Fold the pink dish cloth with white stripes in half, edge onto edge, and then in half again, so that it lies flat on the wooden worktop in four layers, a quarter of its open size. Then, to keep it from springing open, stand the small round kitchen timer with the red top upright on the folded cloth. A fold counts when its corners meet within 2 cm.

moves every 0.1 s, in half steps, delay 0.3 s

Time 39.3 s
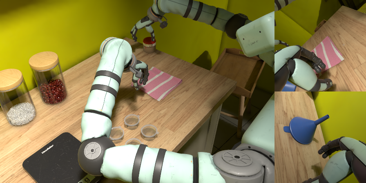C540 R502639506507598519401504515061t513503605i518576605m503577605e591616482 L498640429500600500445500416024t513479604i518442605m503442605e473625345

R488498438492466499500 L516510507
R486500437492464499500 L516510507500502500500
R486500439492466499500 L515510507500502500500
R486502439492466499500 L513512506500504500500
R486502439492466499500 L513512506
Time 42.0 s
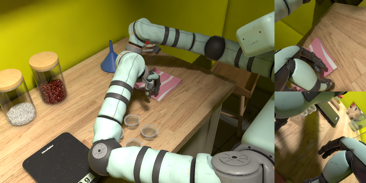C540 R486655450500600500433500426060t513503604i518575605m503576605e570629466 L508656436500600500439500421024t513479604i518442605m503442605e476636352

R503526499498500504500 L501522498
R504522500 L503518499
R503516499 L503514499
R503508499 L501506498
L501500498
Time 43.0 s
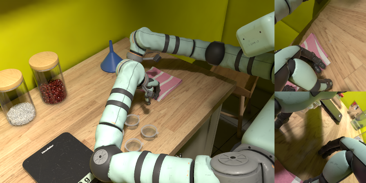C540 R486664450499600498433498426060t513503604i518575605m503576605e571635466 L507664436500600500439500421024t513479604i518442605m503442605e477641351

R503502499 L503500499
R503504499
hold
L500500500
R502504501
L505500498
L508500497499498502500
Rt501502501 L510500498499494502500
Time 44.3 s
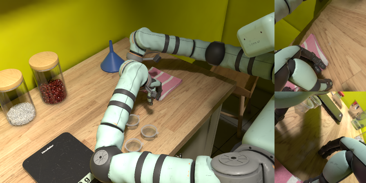C540 R486664450499600499433498426060t512503605i518575605m503576605e571635466 L509664435500600500442500419023t513479604i518443605m503442605e477641350

Li500497500
hold
R502504501497500501500
hold
R503504499 Li500497500
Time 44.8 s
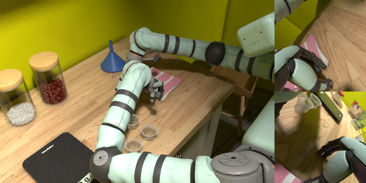C540 R486664450499600499433499426060t512503605i518575605m503576605e571635466 L511664435500600501445501417023t513479604i518444605m503442605e476641350

Rt502503500 Li500497501
Rt502503500 L504500502
L505500504i500497501
L504500506
L505500504
hold
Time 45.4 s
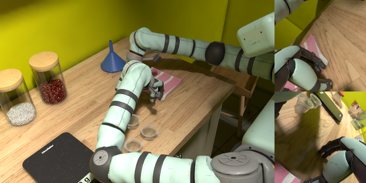C540 R486664450499600499433498426060t512503604i518575605m503576605e571635466 L511664435500600501445501417024t513479604i518442605m503442605e477641350

L502502501
hold
Rt502503501
hold
R501494498t502500501i500503500m500503500 L500490500
R499480497t502499501 L500476500
R497458497 L499458497i501500500
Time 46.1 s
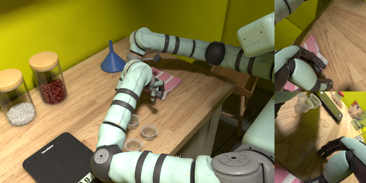C540 R486664450499600499433498426060t512503604i518575605m503576605e571635466 L512664436500600501444501417024t513479604i518442605m503442605e477641351

R499440497t499498499 L494442493i500502499
R497436507t499498499 L479438488
R490438522 L459446484
R484448532t499499500 L453458483
R485462535 L456468485
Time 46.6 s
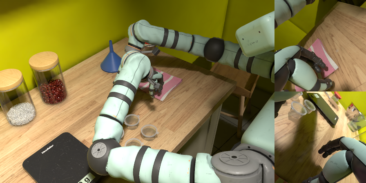C540 R484654450499600498433498426064t514502605i518578605m503579605e569631465 L510654435500600501444501417024t513479604i518442605m503442605e476636352

R494478524 L470478489
R500490509
hold
R507498499
hold
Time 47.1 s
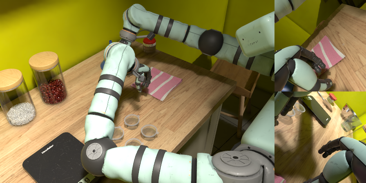C540 R480645458499600497433497425066t513500605i518578605m503579605e562618457 L500646432501600501444501417024t513479604i518442605m503442605e474629347

hold
hold
R508498497
R511498496
hold
hold
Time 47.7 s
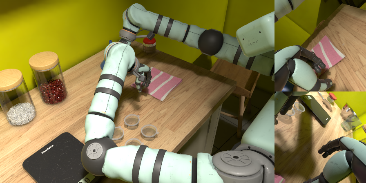C540 R480644458499600498433497426066t513500605i518578605m503579605e562617456 L500645432500600501444501417024t513479604i518442605m503442605e474629347

hold
R507498499500502500500t500499500i500501500 Lt500501500i500499500m500499500
R515494515502512501500t500494500i500507500m500506500 L501494494500498500500
R525490533506524501500t500489498i500510499m500511500 L498492490499496502500
R532488541506530501500 L497490488499494502500
R535488544506532501500t500495499i500504499 L495490487500494500500
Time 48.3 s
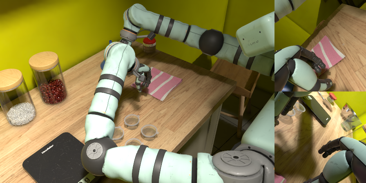C540 R481645458499600498433498426066t513500605i518578605m503579605e563618458 L500645432500600501444501417024t513479604i518442605m503442605e474629347

R532488545506534501500 L495490487498494499500
R531488544506534501500i500501500 L493490486498492499500
R531488544506532501500 L494490484500492500500
R531488544506532501500 L494490484500494500500
R530486546506534501500e536486523 L493490486500494500500
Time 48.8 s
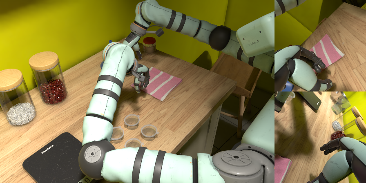C540 R488642470499600505415501448081t513489603i518588604m503589605e575621471 L498644429500600500449500414026t512480604i518441605m503441605e473627344

R530486546506534501500 L493490486500494500500
R530486546508532501500 L493490486500494500500
R530488546509532500500 L496490485500494500500
R527490547507534499500 L496490485500494500500
R523490547506534501500 L493490486500494500500
